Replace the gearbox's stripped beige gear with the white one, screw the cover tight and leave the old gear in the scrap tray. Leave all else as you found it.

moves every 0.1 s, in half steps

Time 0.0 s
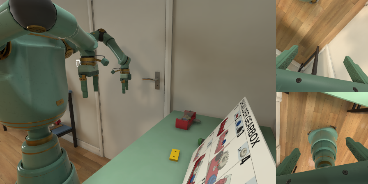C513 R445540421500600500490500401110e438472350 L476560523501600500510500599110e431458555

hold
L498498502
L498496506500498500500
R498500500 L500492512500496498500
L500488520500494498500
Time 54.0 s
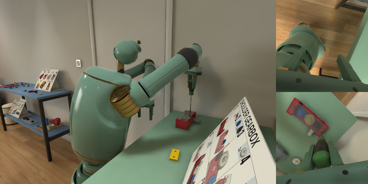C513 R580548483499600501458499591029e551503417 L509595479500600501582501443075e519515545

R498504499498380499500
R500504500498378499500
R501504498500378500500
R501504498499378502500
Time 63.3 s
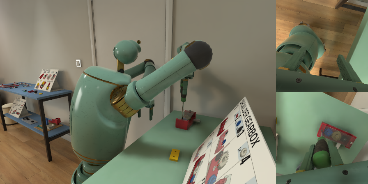C513 R559549451499600500487500599029e548499380 L509595479500600501582501443075e519515545

R499508497500378500500
R501508498500378500500
R501508498500380500500e498498499
R501508498500380500500
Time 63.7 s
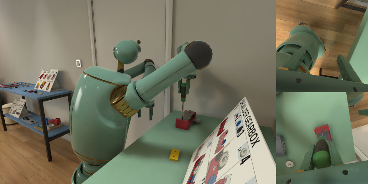C513 R559549451499600499415500553029e548499380 L509595479500600501582501443075e519515545

R501508498500378500500
R503508499499378502500
R503508499499380502500
R500508500500380500500
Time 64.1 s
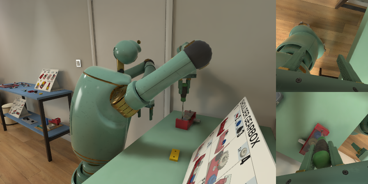C513 R559549451500600499405500468029e548499380 L509595479500600501582501443075e519515545

R500508500500378500500
R500508500500378500500
R502508501499380502500
R500508500499380502500e498498499
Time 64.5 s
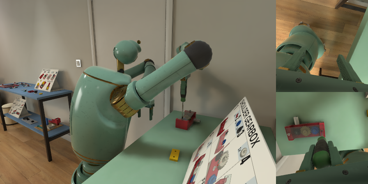C513 R559548451501600499465500406029e548499380 L509595479500600501582501443075e519515545

R500508500500380500500
R499508502500378500500
R499508502500386500500
R500508500500428500500
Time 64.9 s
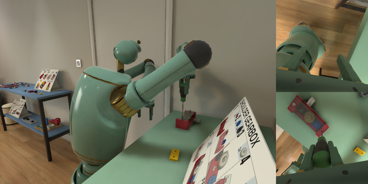C513 R559548451501600500548499412029e547499380 L509595479500600501582501443075e519515545

R500508500500472500500
hold
hold
R500494500
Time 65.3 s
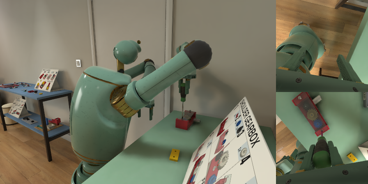C513 R559548451501600500558499419029e548499380 L509595479500600501582501443075e519515545

R501482498500508500500
R499480497500550500500
R496488499500594500500
R498496499500616500500
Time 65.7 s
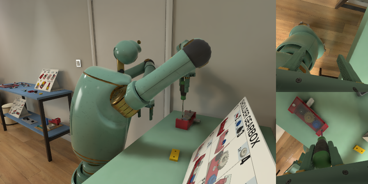C513 R559546451501600500527499404029e547498380 L509595479500600501582501443075e519515545

R500498500500622500500e497494503
R498498499500622500500
R498498499500622500500
R498500499500622500500
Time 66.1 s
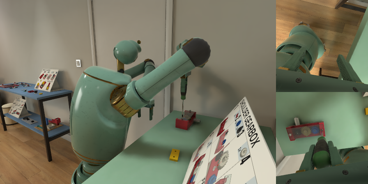C513 R559546451501600499442499419029e546497381 L509595479500600501582501443075e519515545

R498500499500622500500
R496498499500622500500e496496499
R496498499500622500500
R498498499501620498500
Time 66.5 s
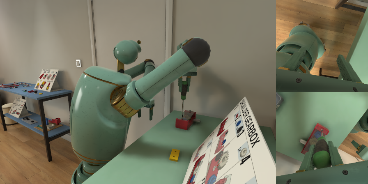C513 R559546451499600499400499495029e546497381 L509595479500600501582501443075e519515545

R497500501501622498500
R497498501500622500500
R497498501500622500500
R497498501500622500500e496496499
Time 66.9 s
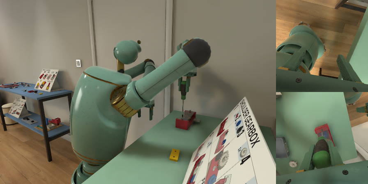C513 R559546451499600499433500574029e547498380 L509595479500600501582501443075e519515545

R497500501500622500500
R497498501500622500500
R500498500500620500500
R500498500500622500500
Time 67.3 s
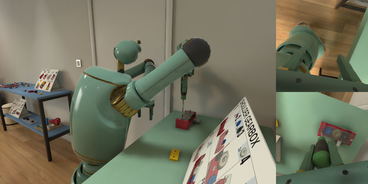C513 R559546451500600500516500599029e546497380 L509595479500600501582501443075e519515545

R499500502500620500500e496494500
R497502501500608500500
R498506499500590500500
R500514500500556500500
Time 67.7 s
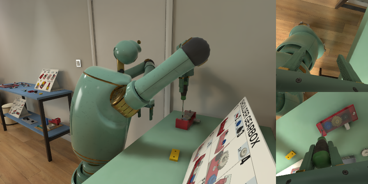C513 R559546452500600501581499558029e546497380 L509595479500600501582501443075e519515545

R500520500500512500500
R498514499500454500500
R498506499500408500500
R499506497500384500500
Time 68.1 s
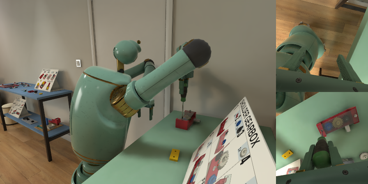C513 R559548452500600501565499576029e547498380 L509595479500600501582501443075e519515545

R499506497500378500500
R499506497500378500500
R501506498500380500500
R501506498500380500500e499498502
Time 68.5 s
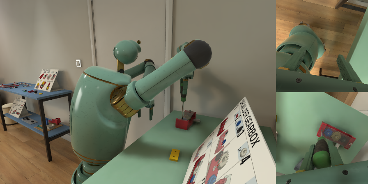C513 R559548451499600500483500598029e547499380 L509595479500600501582501443075e519515545

R501506498500380500500
R501506498500378500500
R501506498500378500500
R501506498500378500500
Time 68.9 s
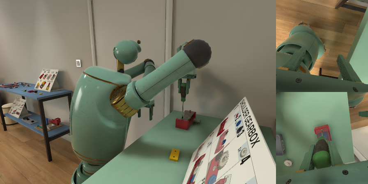C513 R559548451499600499413500550029e547498380 L509595479500600501582501443075e519515545

R501506498500380500500
R503506499500380500500
R503506499500378500500
R502506501500378500500e498498499
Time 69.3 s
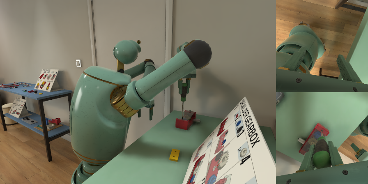C513 R559548451500600499406500465029e547499380 L509595479500600501582501443075e519515545

R500506500500380500500
R500506500500380500500
R500506500500378500500
R502506501500378500500
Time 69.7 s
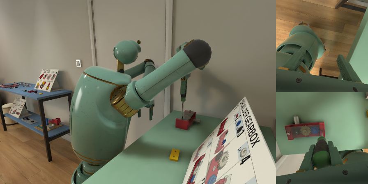C513 R559548451501600499466500406029e547498380 L509595479500600501582501443075e519515545

R499506502500378500500
R499506502500378500500
R499506502500386500500
R500506500500428500500
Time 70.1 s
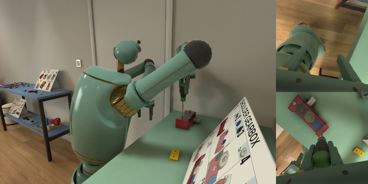C513 R559548451502600500550499413029e548499380 L509595479500600501582501443075e519515545

R500506500500472500500
hold
hold
R500492500
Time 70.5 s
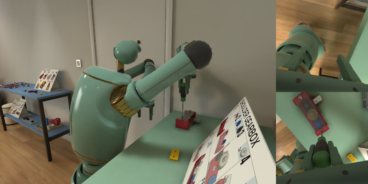C513 R559548451501600500559499420029e548499380 L509595479500600501582501443075e519515545

R500482500500506500500
R500480500500548500500e490486503
R498488499500594500500e492488503
R499496497500616500500e496494500
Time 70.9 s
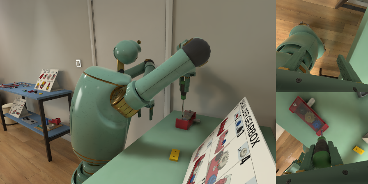C513 R560546451501600500529499404029e546497380 L509595479500600501582501443075e519515545

R499498497500620500500
R499498497500622500500
R496498499500622500500
R496500499500622500500
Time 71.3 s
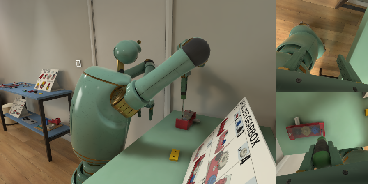C513 R559545451501600499443499418029e546497381 L509595479500600501582501443075e519515545

R498500499500620500500e498498499
R498498499500622500500
R498498499501622498500
R497498501501622498500
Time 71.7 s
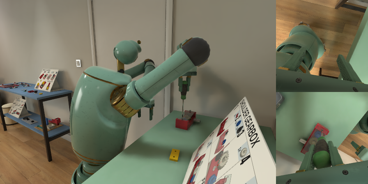C513 R559545451500600499400500492029e546497380 L509595479500600501582501443075e519515545

R497500501500622500500e498498499
R497500501500622500500
R496498500500622500500
R496498500500622500500
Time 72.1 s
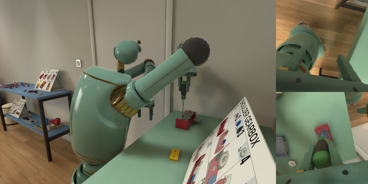C513 R559546451499600499431500573029e546497380 L509595479500600501582501443075e519515545

R497498501500622500500e496496499
R499498502500622500500
R499498502500622500500
R500498500500622500500
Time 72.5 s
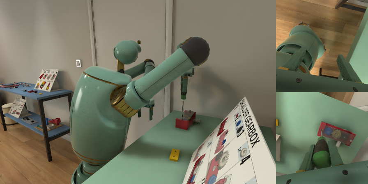C513 R559545451499600500514500599029e545496380 L509595479500600501582501443075e519515545

R500500500500618500500
R500502500500608500500e496494500
R497506501500592500500
R497512501500556500500
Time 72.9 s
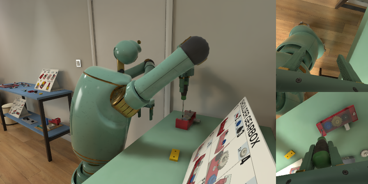C513 R559546452500600501580499560029e545496380 L509595479500600501582501443075e519515545

R498520499500512500500
R499514497500454500500
R499504497500406500500
R498506499500384500500
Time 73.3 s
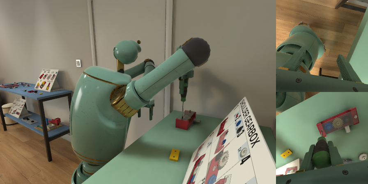C513 R559548451500600501562499578029e546497380 L509595479500600501582501443075e519515545

R499506497500382500500
R499504497500380500500
R501504498500380500500
R501504498500380500500e499498502
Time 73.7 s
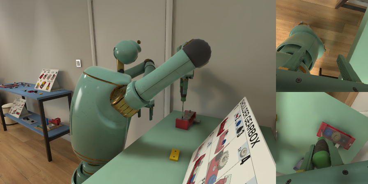C513 R559548451499600500481500598029e547498380 L509595479500600501582501443075e519515545

R501504498500380500500
R499504497500378500500
R501504498500378500500
R501504498500380500500
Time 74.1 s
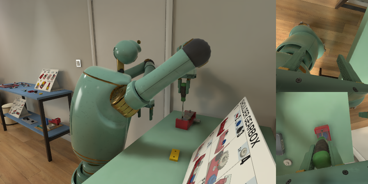C513 R559548451499600499412500548029e547498380 L509595479500600501582501443075e519515545

R501504498500380500500
R500504500500380500500
R502504501500378500500
R502504501500378500500e500500500
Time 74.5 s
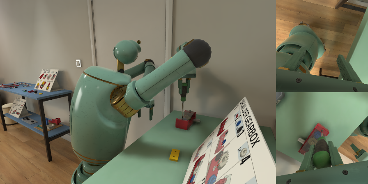C513 R559548451500600499407500464029e547498380 L509595479500600501582501443075e519515545

R500504500500380500500
R500504500500380500500
R502504501499378502500
R502504501499378502500
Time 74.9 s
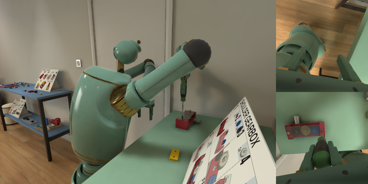C513 R560548451501600499468499405029e547498380 L509595479500600501582501443075e519515545

R499504502500380500500
R497504501500380500500
R497504501500386500500e499500497
R500504500499428502500
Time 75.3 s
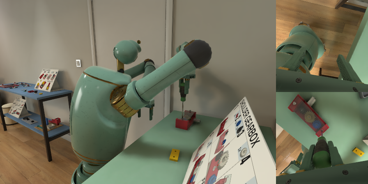C513 R559548451502600500550499414029e547498380 L509595479500600501582501443075e519515545

R500504500499472502500
hold
hold
R498492499
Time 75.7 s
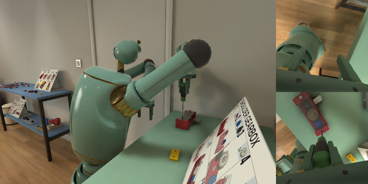C513 R560548452501600500560499420029e547498380 L509595479500600501582501443075e519515545

R496480499500508500500
R496480499501548498500
R499488497501594498500
R501496498500616500500
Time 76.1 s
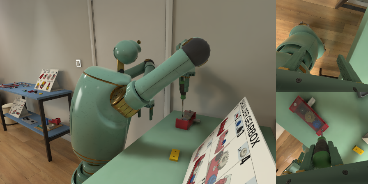C513 R559545451502600500529499404029e546497380 L509595479500600501582501443075e519515545

R501500498499620502500e497494503
R499500497500622500500
R498498499500622500500
R496498499500620500500
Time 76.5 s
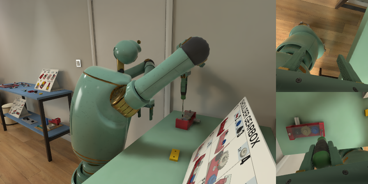C513 R559545451501600498444499417029e546496381 L509595479500600501582501443075e519515545

R498498499500622500500
R498498499500622500500
R496498499500622500500e496496499
R496498499500622500500
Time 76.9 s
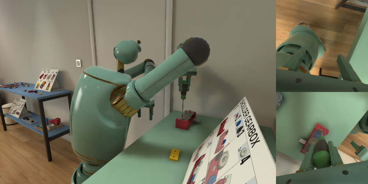C513 R559545451499600498400499492029e546496381 L509595479500600501582501443075e519515545

R497498501500620500500
R497500501500620500500
R497500501500622500500
R497498501498622499500e494494500
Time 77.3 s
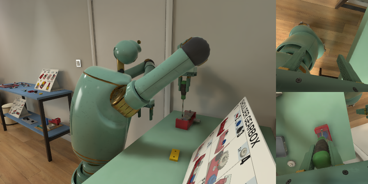C513 R559545451498600500431499572029e546496380 L509595479500600501582501443075e519515545

R497498501498622499500
R499498502500622500500
R499498502500622500500
R498498499500622500500
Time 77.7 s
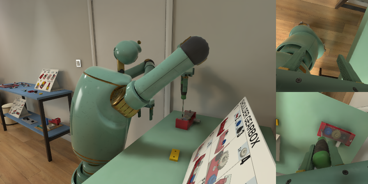C513 R559545451499600501513499599029e545496380 L509595479500600501582501443075e519515545

R497500501500620500500
R499502502500608500500e509510499
R500506500500590500500
R500514500500554500500
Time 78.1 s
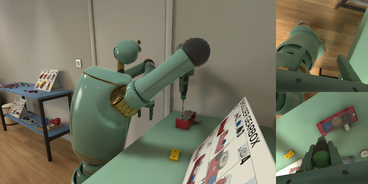C513 R559546452500600501579499561029e546497380 L509595479500600501582501443075e519515545

R498520499500512500500
R498514499500456500500
R498504499500408500500
R499504497500386500500
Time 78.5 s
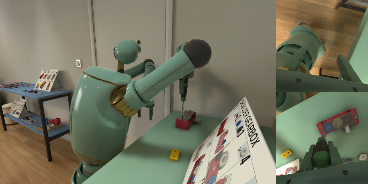C513 R559548452500600501562499578029e547498379 L509595479500600501582501443075e519515545

R499504497500380500500
R499504497500378500500
R499504497500380500500
R499504497500380500500
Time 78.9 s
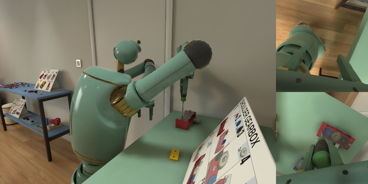C513 R559548451499600500481499598029e547499379 L509595479500600501582501443075e519515545

R499504497500380500500e499498502
R501504498499380502500
R501504498499380502500
R501504498500380500500
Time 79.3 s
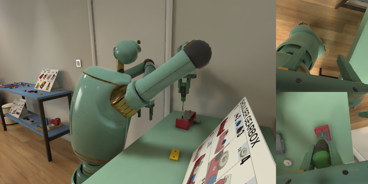C513 R559548451499600499413499549029e547499380 L509595479500600501582501443075e519515545

R501504498500378500500
R501504498500380500500
R500504500500380500500
R500504500500380500500e497496501
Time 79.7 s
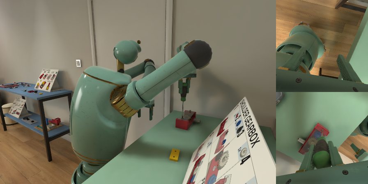C513 R559548451500600499406500465029e548499380 L509595479500600501582501443075e519515545

R500504500500378500500
R500504500500378500500
R500504500498380499500
R500504500497380501500
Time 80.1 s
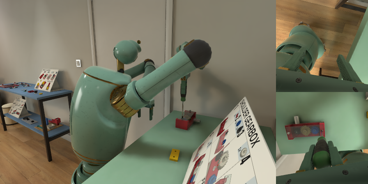C513 R559548451502600499467500406029e547498380 L509595479500600501582501443075e519515545

R500504500497380501500
R500504500500380500500
R500504500500386500500
R500504500500428500500
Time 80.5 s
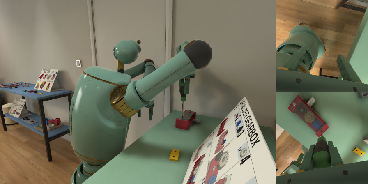C513 R560548451502600500549500413029e548499380 L509595479500600501582501443075e519515545

R500504500498472499500
hold
hold
R500492500500498500500
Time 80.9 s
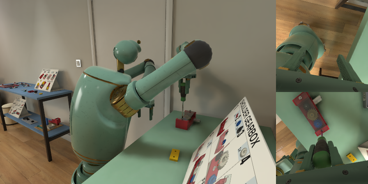C513 R559548451502600500559499419029e548499380 L509595479500600501582501443075e519515545

R501480498500506500500
R499480497500548500500e488484502
R496488499500594500500
R498496499500618500500
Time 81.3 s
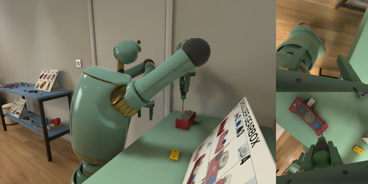C513 R560545451502600500529499404029e546497380 L509595479500600501582501443075e519515545

R501498498500622500500
R499500497500620500500
R496498499500620500500
R496498499500622500500
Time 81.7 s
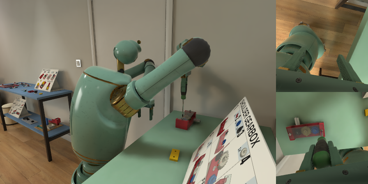C513 R560545451501600498444499417029e546497380 L509595479500600501582501443075e519515545

R498498499500622500500e496496499
R498498499500622500500
R497498501500620500500
R497500501500620500500
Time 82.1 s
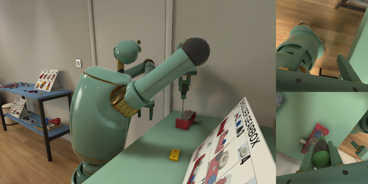C513 R559545451499600498400499492029e546497381 L509595479500600501582501443075e519515545

R498500499500622500500
R496498499500622500500e495496496
R496498500500622500500
R497498501500622500500
